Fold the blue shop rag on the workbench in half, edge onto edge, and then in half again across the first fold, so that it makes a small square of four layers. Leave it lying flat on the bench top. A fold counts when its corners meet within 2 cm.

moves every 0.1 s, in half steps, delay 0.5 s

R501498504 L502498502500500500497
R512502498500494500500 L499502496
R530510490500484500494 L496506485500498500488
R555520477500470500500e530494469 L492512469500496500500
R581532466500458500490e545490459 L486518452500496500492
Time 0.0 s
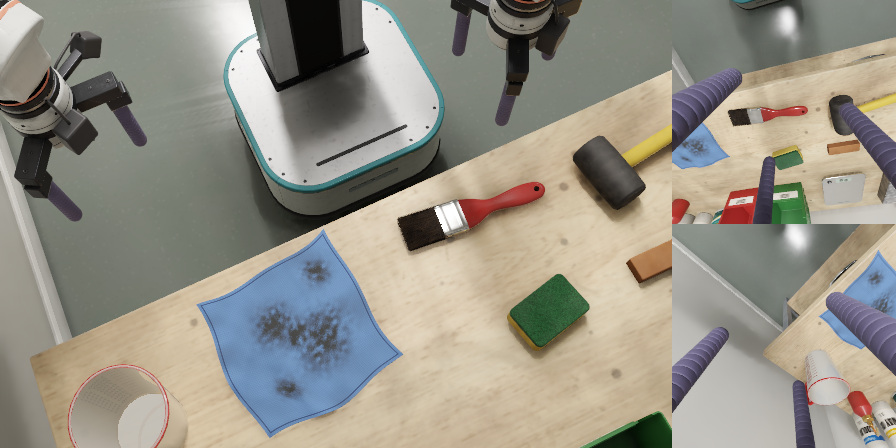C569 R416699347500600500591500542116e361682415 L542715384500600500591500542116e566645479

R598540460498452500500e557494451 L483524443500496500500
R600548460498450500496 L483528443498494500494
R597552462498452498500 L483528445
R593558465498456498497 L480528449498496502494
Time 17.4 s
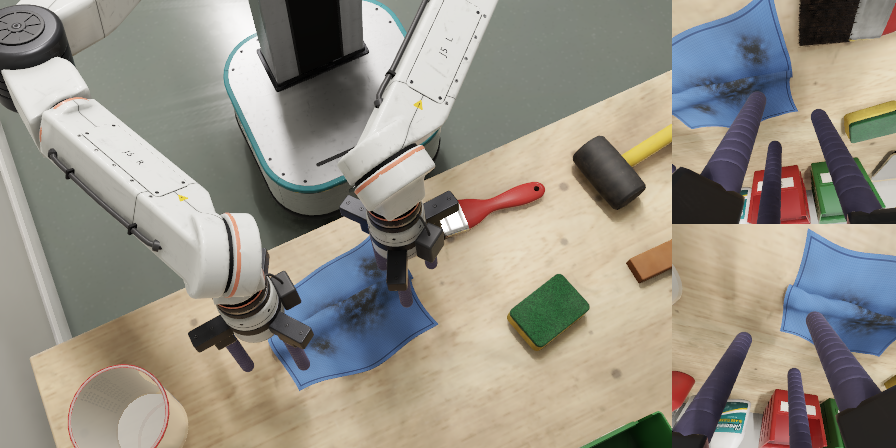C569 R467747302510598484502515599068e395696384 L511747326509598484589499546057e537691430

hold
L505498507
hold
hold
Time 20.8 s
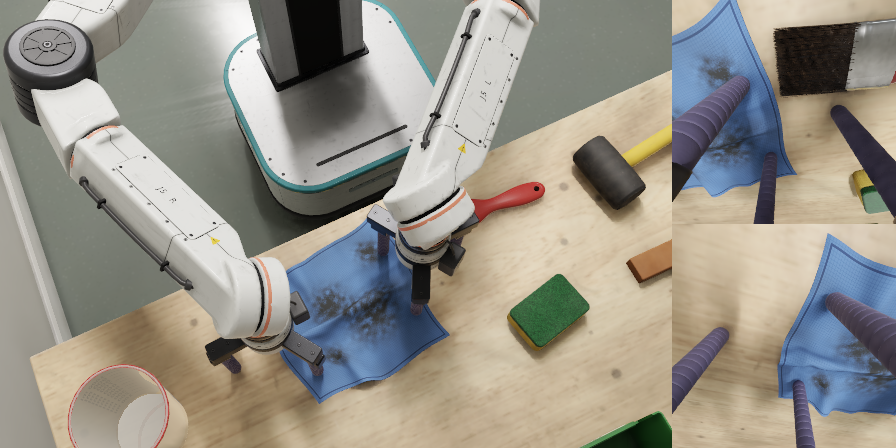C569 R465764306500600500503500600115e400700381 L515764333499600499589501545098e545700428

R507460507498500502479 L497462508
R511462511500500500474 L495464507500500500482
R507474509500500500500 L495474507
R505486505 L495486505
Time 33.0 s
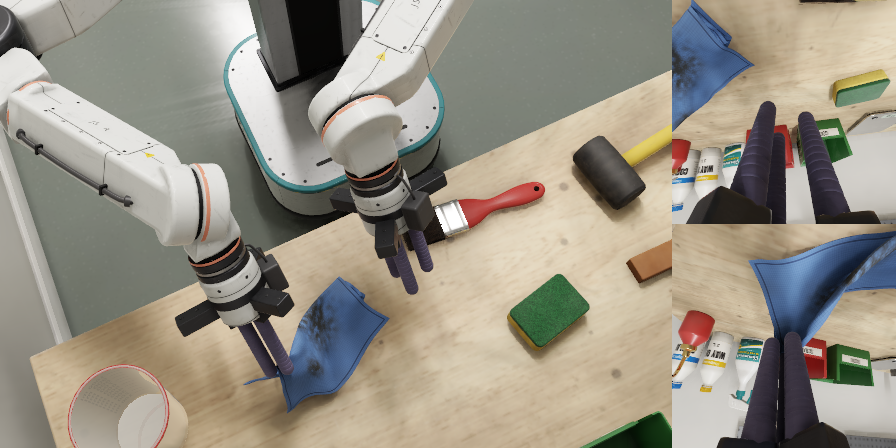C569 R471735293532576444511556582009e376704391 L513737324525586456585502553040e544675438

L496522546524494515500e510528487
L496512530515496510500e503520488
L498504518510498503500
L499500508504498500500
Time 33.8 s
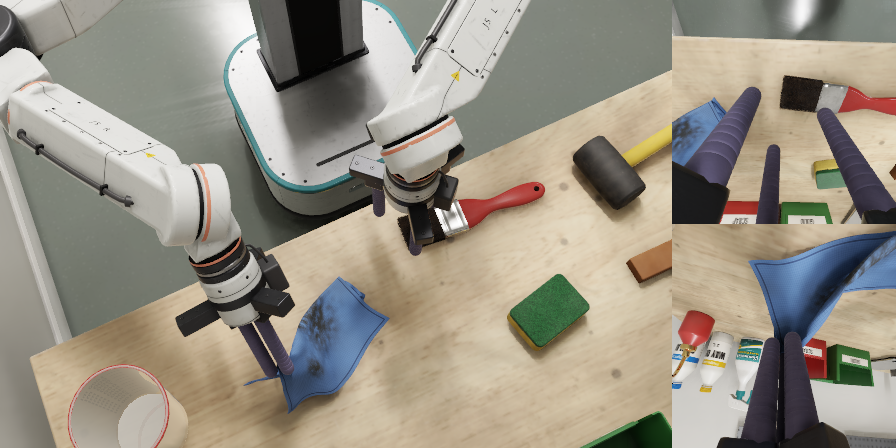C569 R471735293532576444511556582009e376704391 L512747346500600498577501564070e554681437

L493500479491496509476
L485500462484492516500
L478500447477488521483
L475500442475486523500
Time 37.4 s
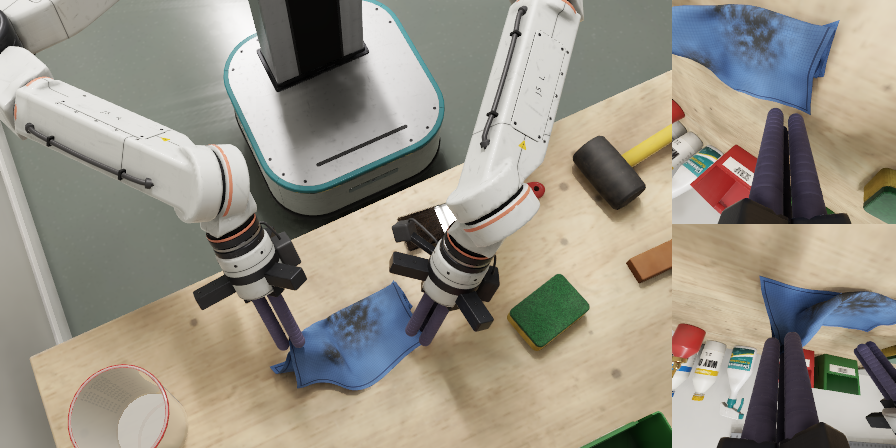C569 R473744303532576444511556582008e372707393 L514754309470586460552550569009e557700430

L456500563e506470517
L464502550e500478512
L473500537e497488506
L485500520
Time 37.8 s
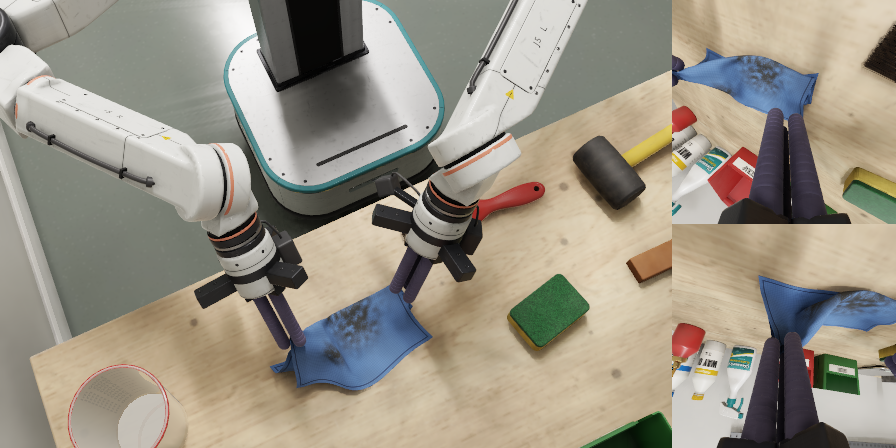C569 R474744303532576443511556582008e372707393 L508749322470586459552551569009e567688438

hold
L501498504
hold
hold
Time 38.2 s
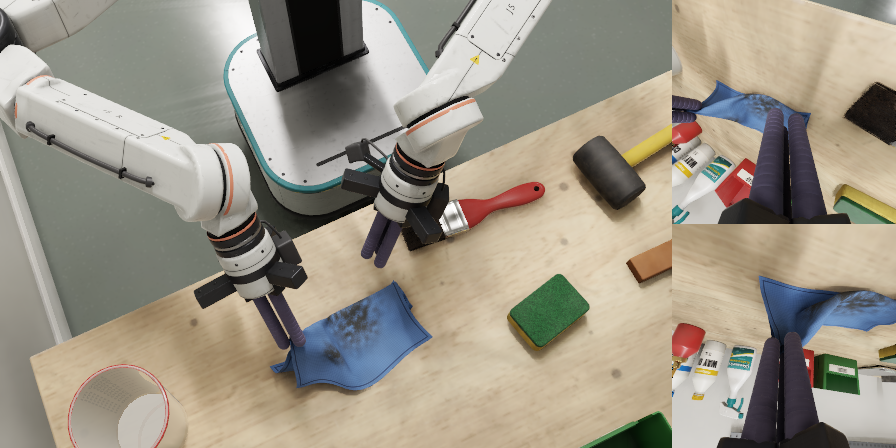C569 R473744303532576443511556582008e372707393 L499749334470586460552550569009e569679443

hold
hold
R500498504
hold
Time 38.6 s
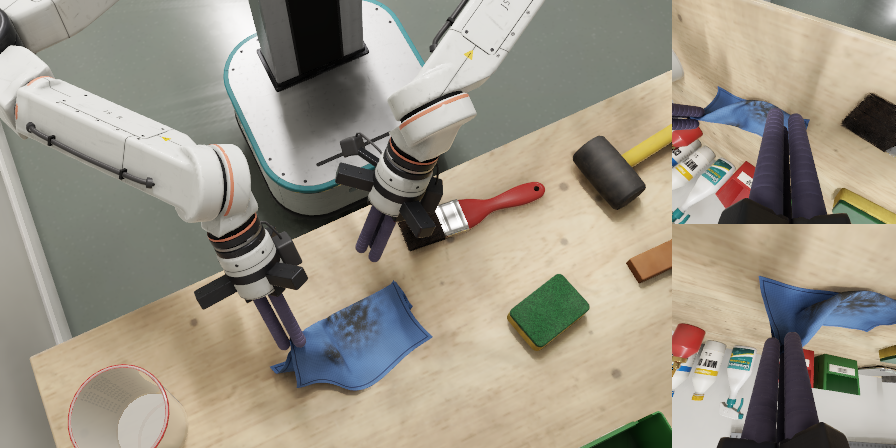C569 R474744303532576444511556582008e372707393 L498749336470586460552550569009e569678444

R500496504
hold
hold
hold
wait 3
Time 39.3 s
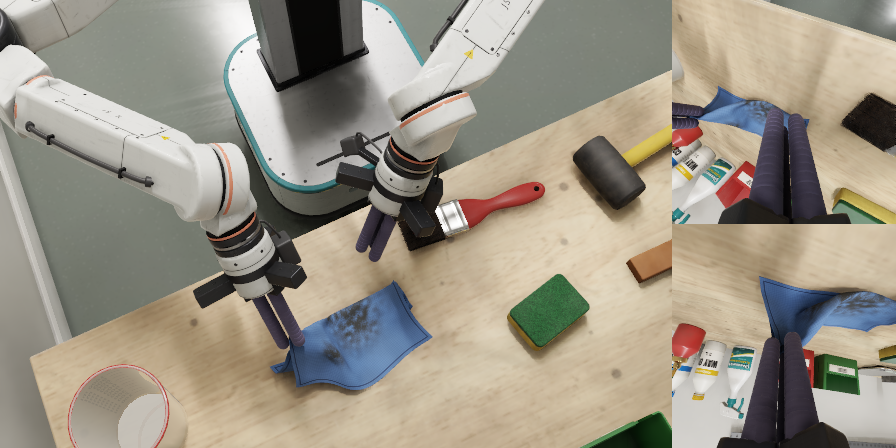C569 R473744303532576443511556582008e372707394 L498749336470586460552550569009e569678444

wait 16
L502498498503496504508
L505500493509490509511
L508500485516486516500
L510500481520482521514
L510500481520480521500
L510498481520480521513
L511498479519480523500
L511500479519482523514
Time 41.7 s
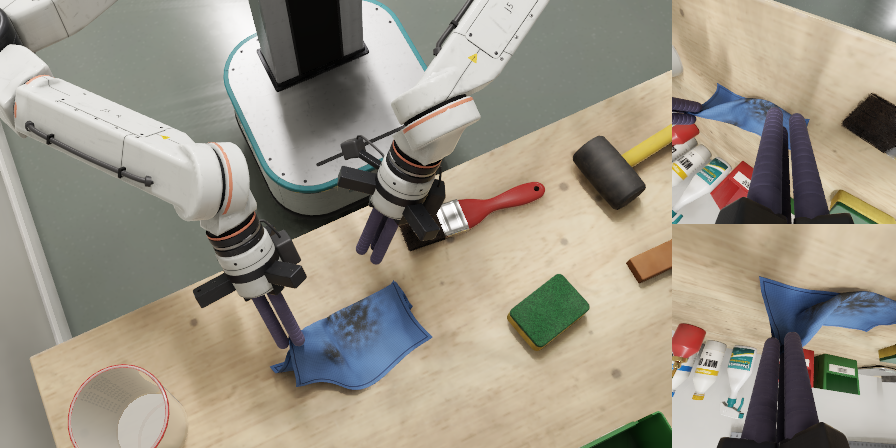C569 R473744303532576443511556582008e372707394 L498749334468587462548549572019e569680443

L511506477522482521500
L511512477520480521504
L509528479512486516500
L510540483507492509500e483554478
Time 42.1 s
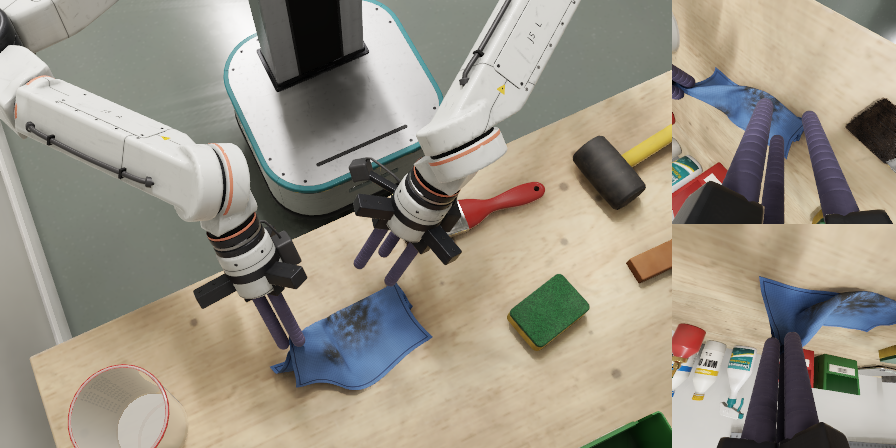C569 R473744303532576443511556582008e372707394 L500750330460587470529543585045e567686438

Re502508496 L505536493e488542484
L504524499
L504510499
L504504497
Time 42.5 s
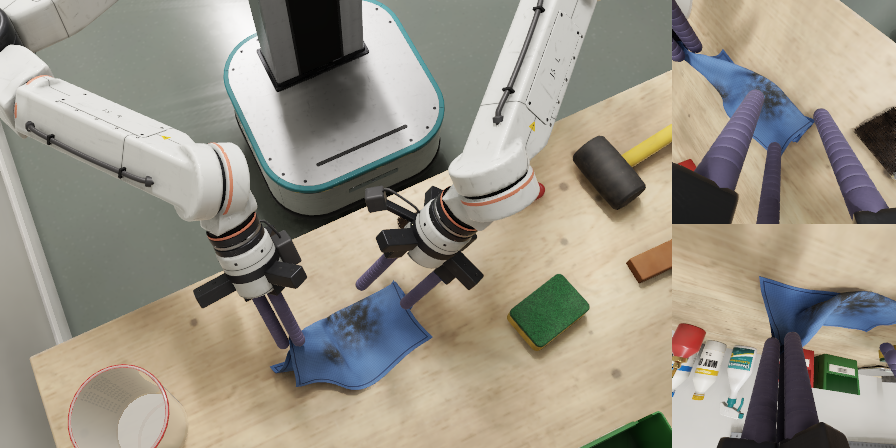C569 R473744303532576443511556582008e372707394 L503751324449583477510532594063e563695433

L504506497
L502508500
hold
L501502504500500500508
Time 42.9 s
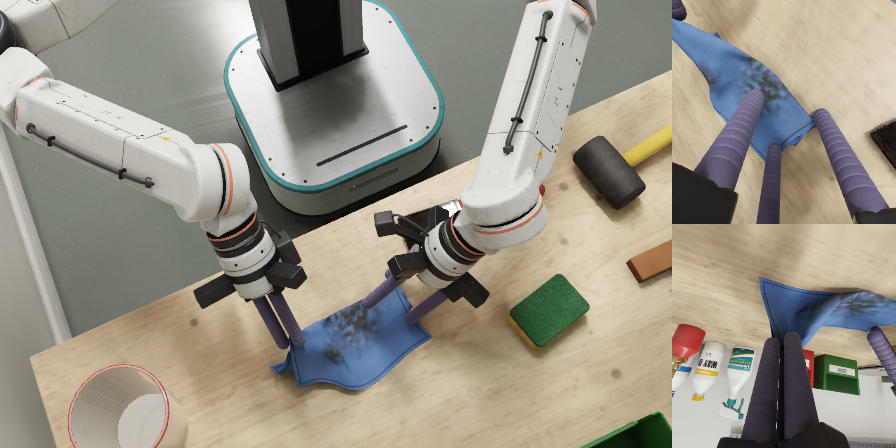C569 R473744303532576444511556582008e372708393 L504759321447582478505529596063e562703431

R501500504 L499502506
R501502506 L497500510500500500519
R501502506 L492500513500502500500
R501502508 L492502513500502498514
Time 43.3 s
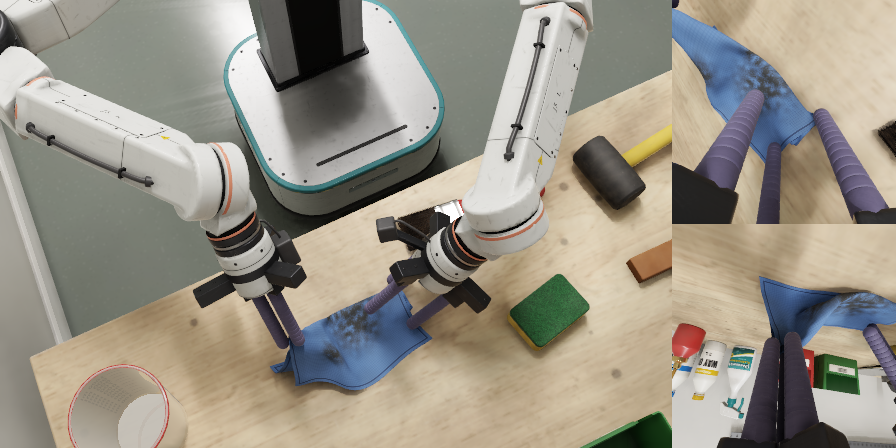C569 R473744303532576443511556582008e372708393 L504761320447582478505529596063e561704430

R501502508 L490500513500502500500
R499502510 L490502515500502500513
R499504510 L490502515
R501502508 L492502515500502500510
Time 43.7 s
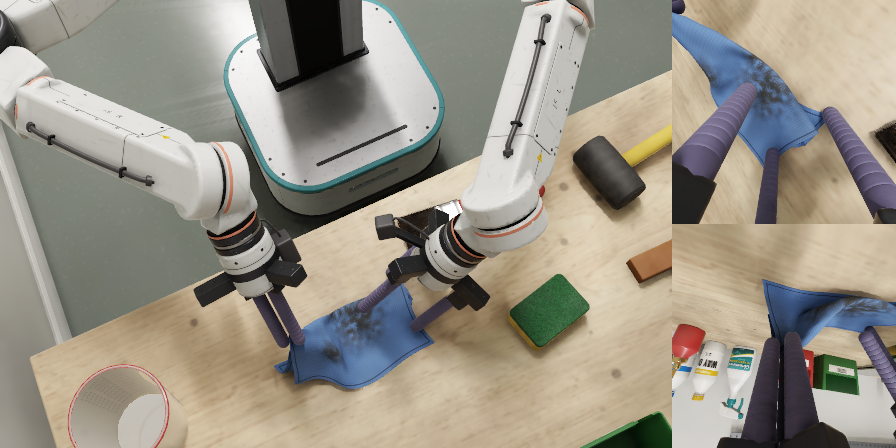C569 R473744304532576443511556582008e371708393 L504760320447582478505529596081e561703430

R501502506 L490502513
R501502508 L493502511500502500500
hold
L497500506500500500496
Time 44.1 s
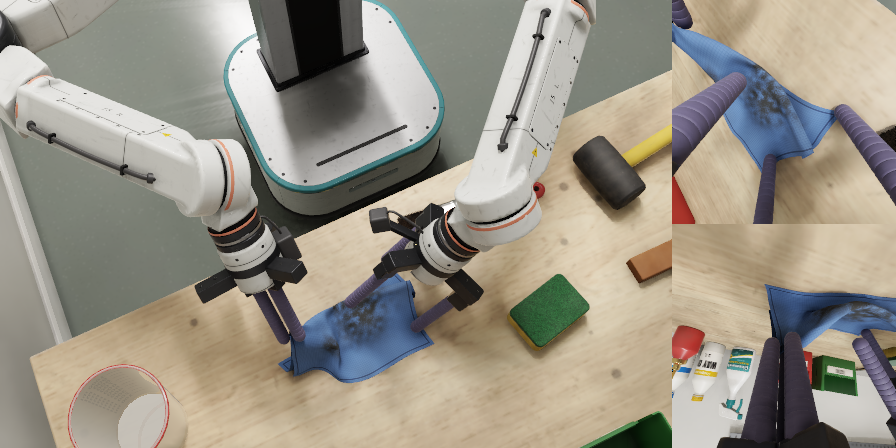C569 R473745305532576443511556582008e371708394 L502759322447582479506529595106e562702431

L499486506
L501470506500500500490
L507464505500498500475
L513472506500496502463
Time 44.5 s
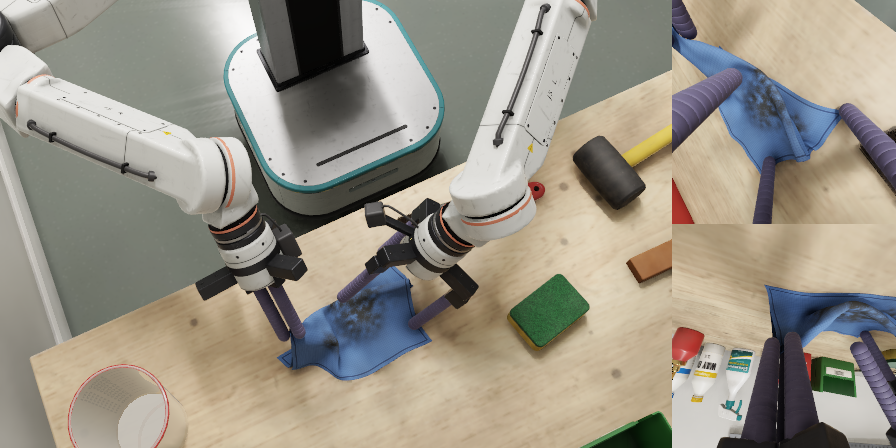C569 R473746306532576443511556582008e370709394 L500759324447582479507529595116e563700432

L515482506
L516488504500498500486
L514490504500496500500
L509492505
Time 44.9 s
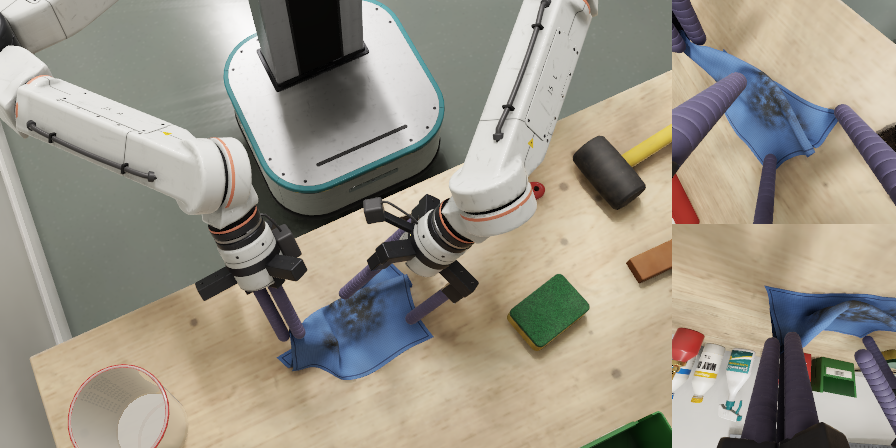C569 R473746306532576444511556582008e370709394 L500755324447582479507529596100e563699432

hold
L501496504
hold
hold
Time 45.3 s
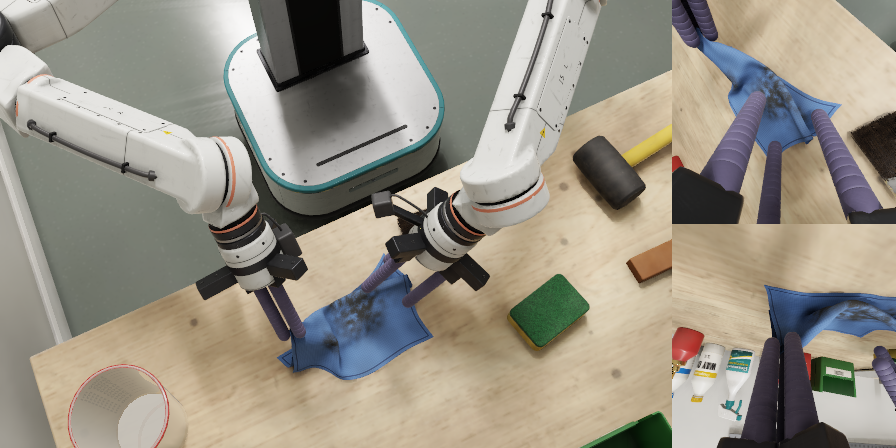C569 R473746306532576443511556582008e370709394 L503752325447582478505528596058e565696434

hold
hold
L500498504
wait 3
L498514498498496500500e497518492
L495530493498494500500
L497538496500496500500
L500536498
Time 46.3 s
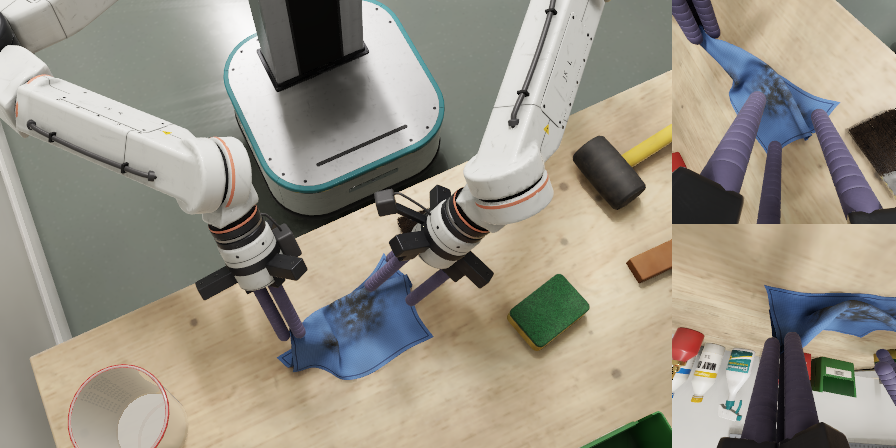C569 R473746306532576443511556582008e370709394 L504751325447582478504528596058e566695434

L502528500
L502516502
L501506504
L501502504500500500510
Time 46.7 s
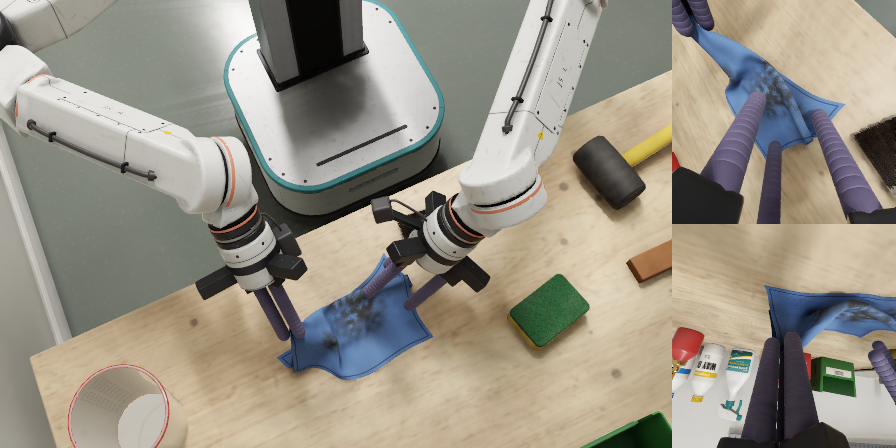C569 R473746306532576443511556582008e370709394 L503755324448582476501529596058e566697434

R501500506 L499502506
R501500508 L497500510500500500521
R503500510 L496500514500502498500
R503498510 L494502513500502498515
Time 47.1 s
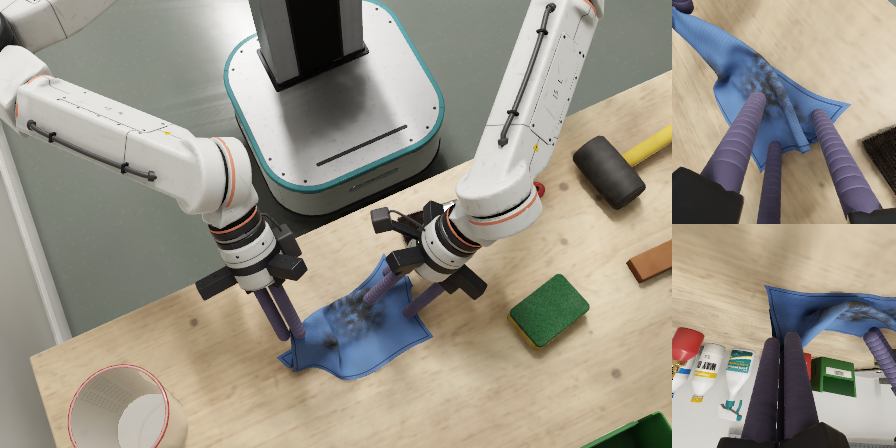C569 R473746307532576443511556582008e370709394 L503761323448582476501529596058e566700433

R502498512 L492500513
R502498512 L494502515500502500513
R500500512 L492500513
R501500510 L495502511500500500506
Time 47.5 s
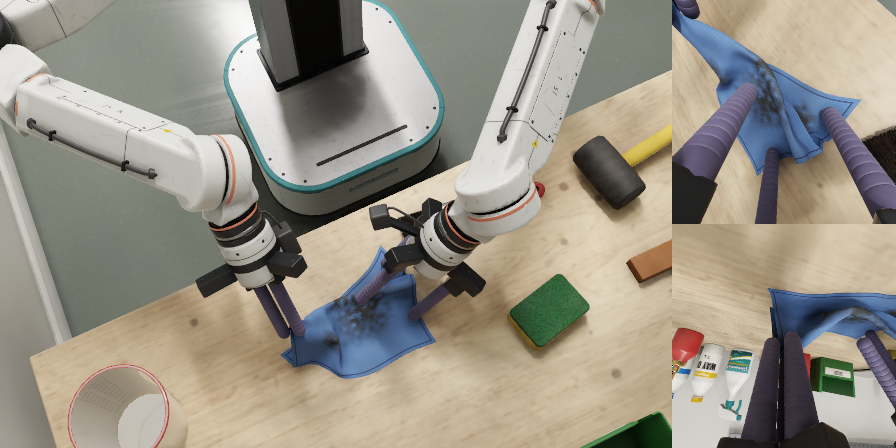C569 R473746308532576443511556582008e370709395 L503760324448582476501529596081e566699433

R501498508 L495502509500500500500
L497502508
R501498504
L499500506
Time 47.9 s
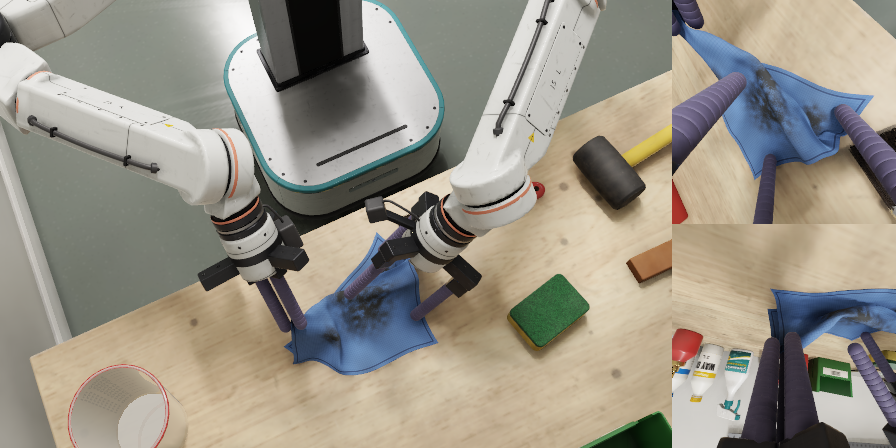C569 R474747310532576443511556582008e369709395 L501759326448582476502529596107e567697434

L499484506500502500500
L501468504499506496490
L509462507496520483487e473498491
L517470512493534473477
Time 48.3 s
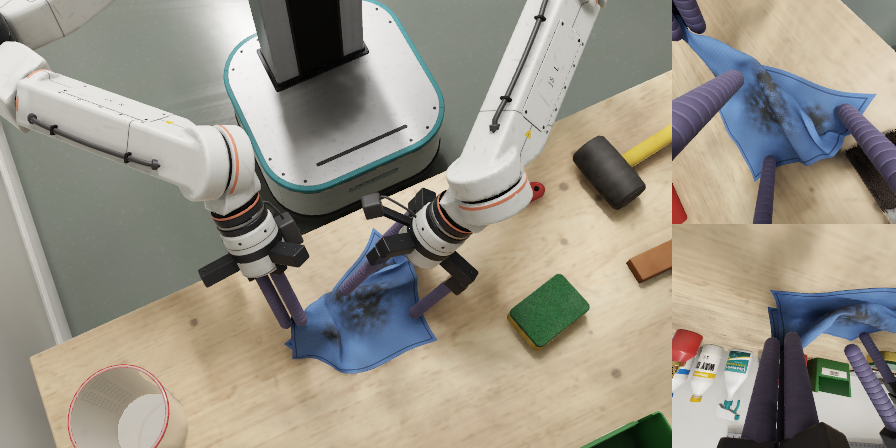C569 R474747311532576443511556582008e369709396 L501759327448582477502529596112e568696435

L521482513494542467500
L521488513494544465490
L521494513494544467500
L523496513496544467494
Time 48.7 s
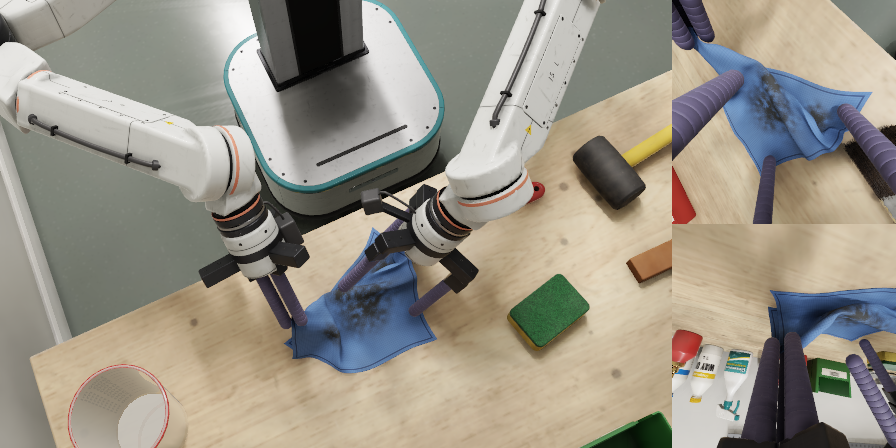C569 R474747311532576444511556582008e368709396 L501755327450584478507529595105e567695435

L523502513500544468500
L521506513502546470494
L521510513504546470500
L521510513504544470500
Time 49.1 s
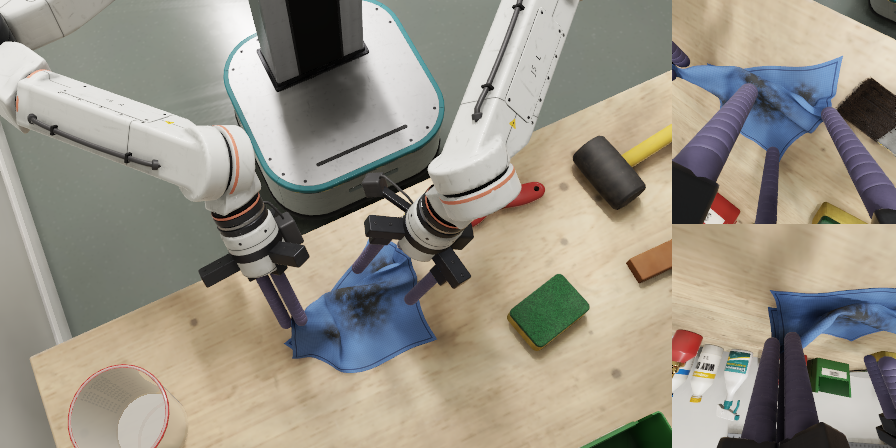C569 R474747311532576444511556582008e368709396 L505751329466593487544528586079e558693432

L517508512503534478500
L513504510502522484500
L509502507501510492500
L501500506500504498497
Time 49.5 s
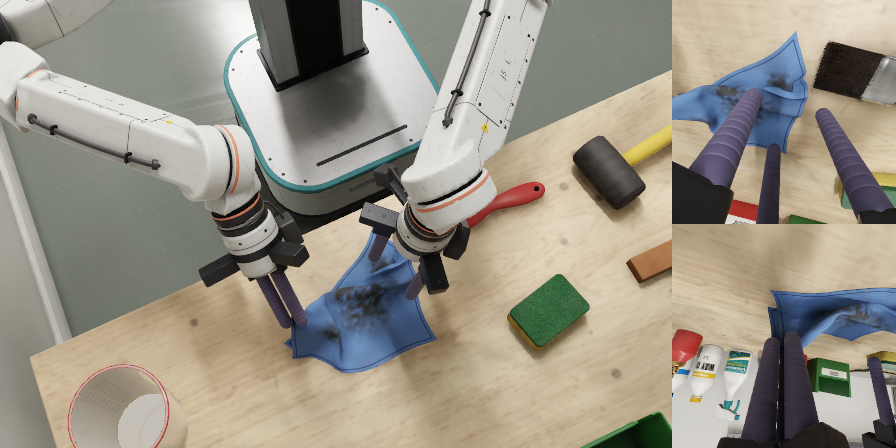C569 R474747311532576443511556582008e369709396 L510752331485599496575514564067e547695430

L501498506500500500497
hold
hold
hold
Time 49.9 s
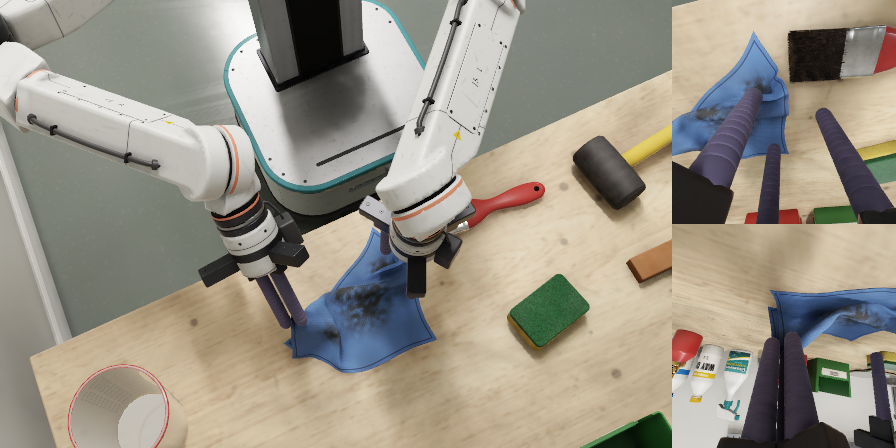C569 R474747311532576443511556582008e369709395 L513754332499600500589501546067e538698428

hold
hold
L501500506
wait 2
L501498506
hold
L503500506500502500516
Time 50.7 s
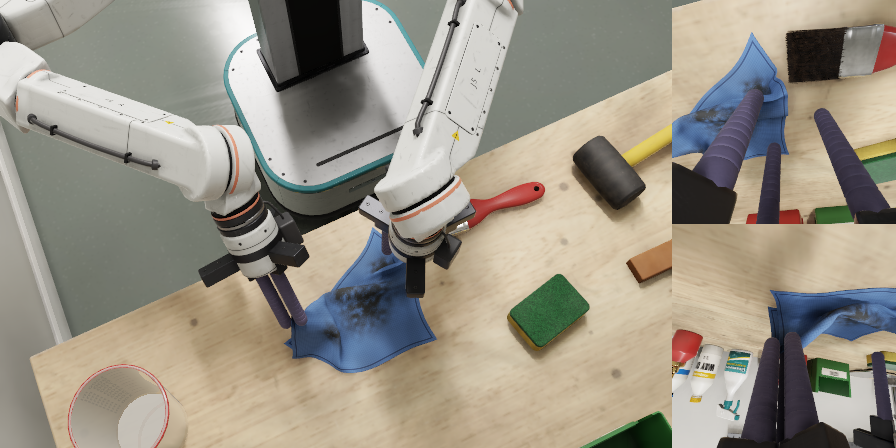C569 R474747311532576443511556582008e369709395 L513754332500600500589500545064e538698428

R503498504 L506512503500510500500
R505500507 L510526499500516500519
R507500507 L508538497500514500500
R507500507 L504540499498508500500
R507500507 L502530502498504500500
R507500509 L503516504e501522494
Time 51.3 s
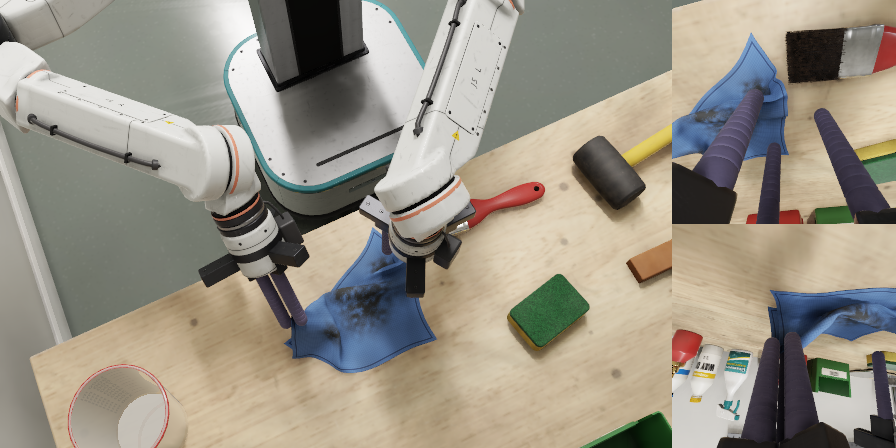C569 R474747311532576443511556582008e369709395 L513754332500600500589500545064e538698428

L501508506
L501504506500500500509
L503504506500498498500
L507504511500494500518
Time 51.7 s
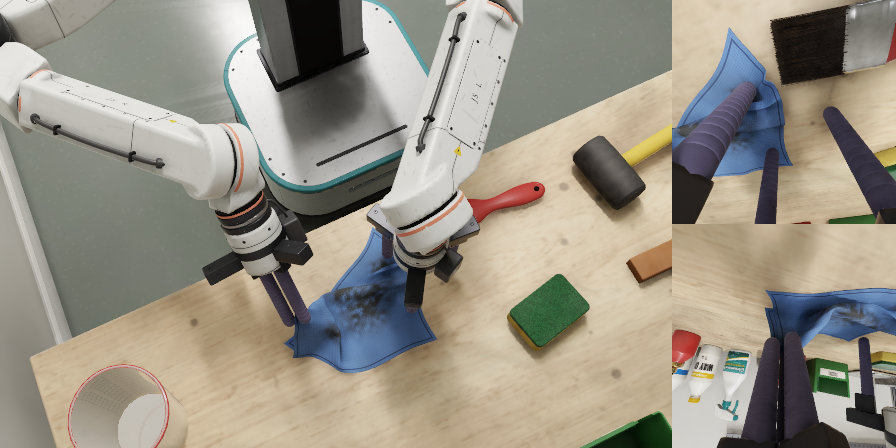C569 R475748312532576444511556582008e369709395 L514762331500600500593500536083e538702427

L510504513500492500500
L510504513500494498511
L511504511500494498500
L507504511
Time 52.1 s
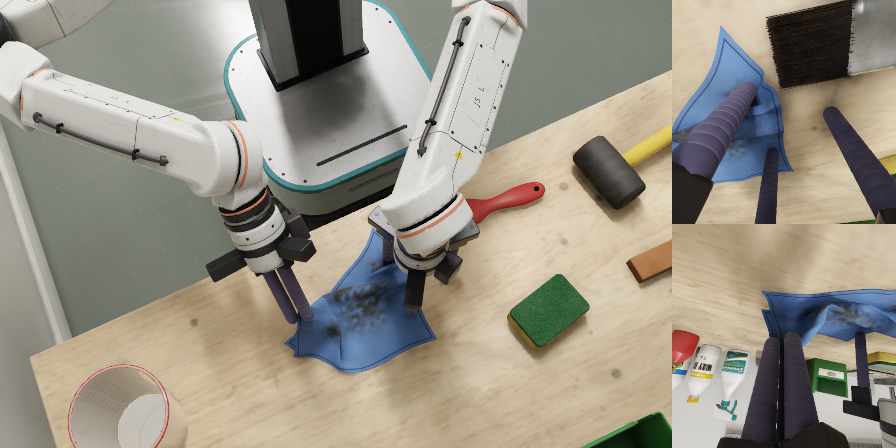C569 R476748313532576443511556582008e369709395 L514764331500600500593501536085e540703427

L507504509500498498500
hold
hold
L503502504
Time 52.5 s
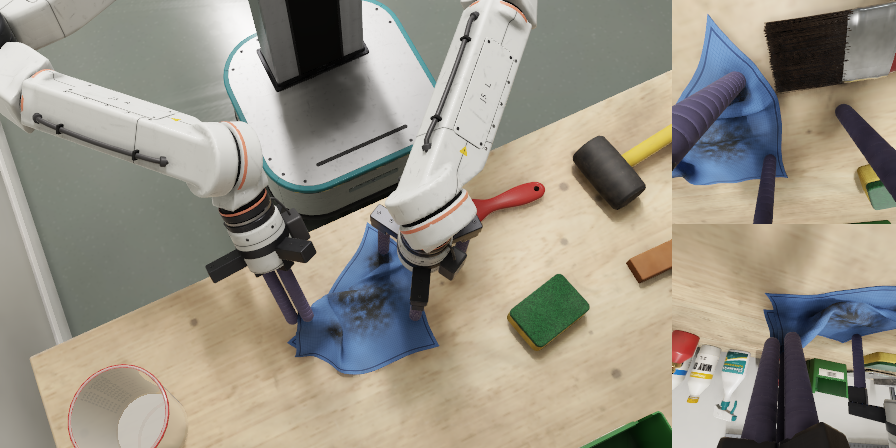C569 R476748312532576443511556582008e369709395 L516764332500600499592501540113e544701428

L503494504
L503486504
L501480504
L499480506500500500478
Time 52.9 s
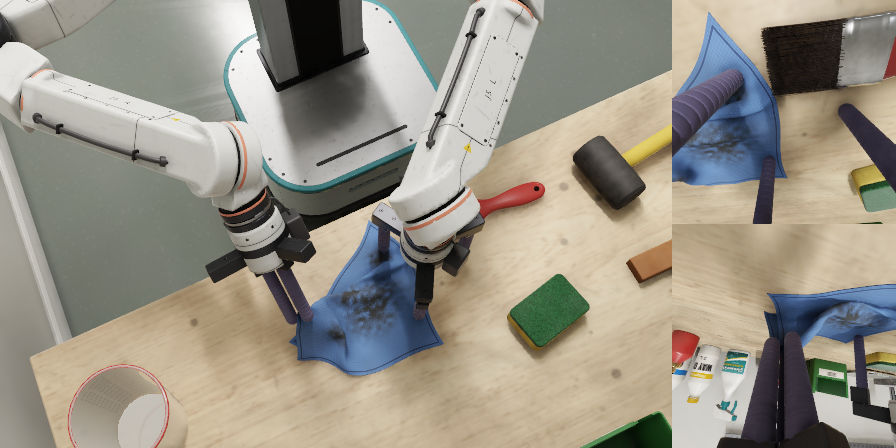C569 R475748312532576443511556582008e369709395 L516764333499600499591501542114e546700428

L496486503
R502498502 L494492501500500500464
L492496499
L492498501
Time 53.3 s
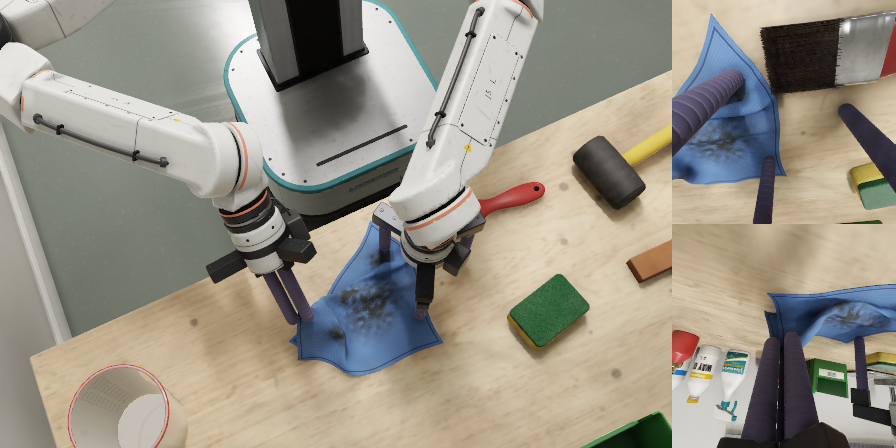C569 R476748312532576444511556582008e369709395 L517763333500600500591500542114e546699428

L498502504
L501502504
hold
hold
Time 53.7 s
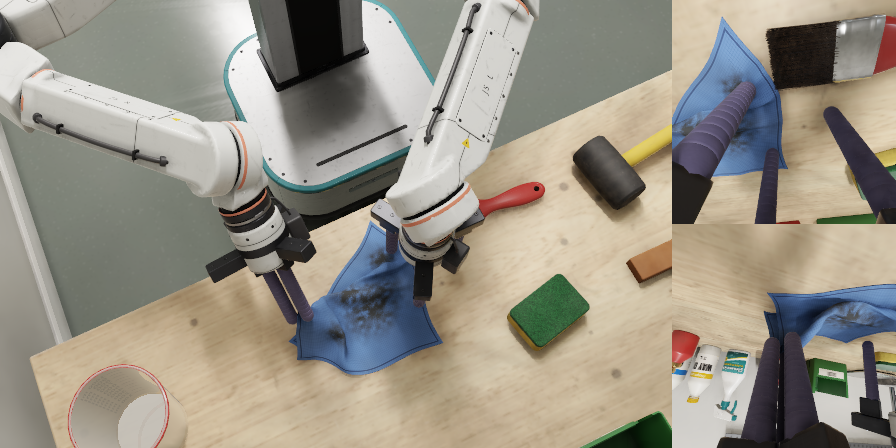C569 R476748312532576443511556582008e369709395 L516760333500600500591500542077e543699428

hold
L503500504500508500496
L505502505500516500493
L505510505500516500500
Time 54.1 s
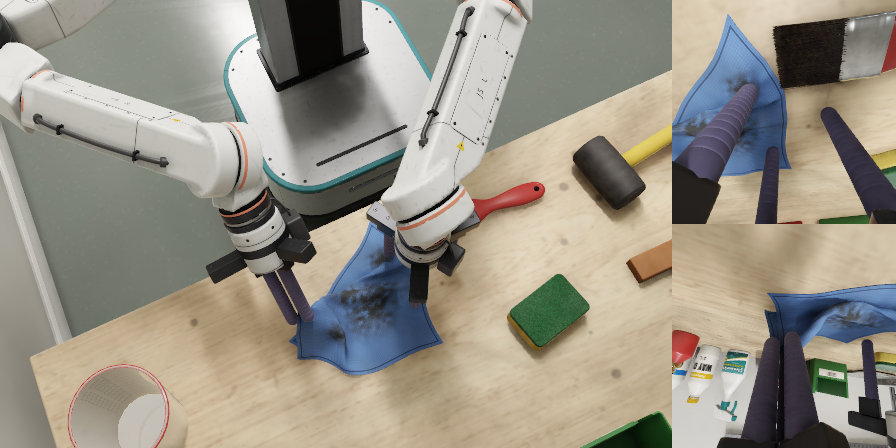C569 R476748312532576443511556582008e369709395 L515760332500600500591500542078e542700428

L505516505500514500500
L503516504
L503510504498502500500
hold
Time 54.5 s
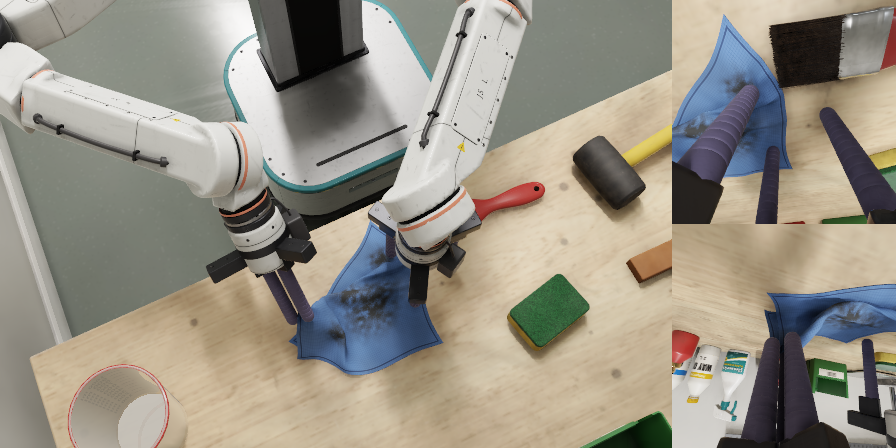C569 R476748312532576443511556582008e369709395 L515761332500600500592500539075e541700428

L501504506500500500490
R498498500 L500504504
L500504504500500500483
R496498501 L498504504
